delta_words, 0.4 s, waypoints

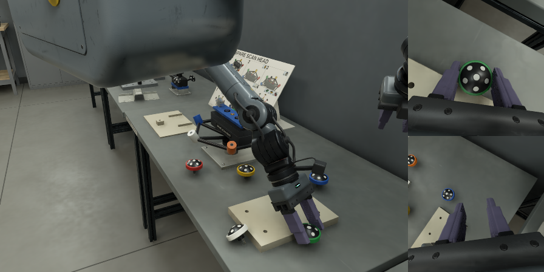R 413 265 625, 22 82 53, 93 0 -38, 36. L 235 494 542, 41 80 -44, -73 0 -69, 52. Base. Camera 531, 0 43 90, 100 0 0

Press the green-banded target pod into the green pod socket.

L left 1 up 11 away 1 tipaway 0 close 10 B500500500
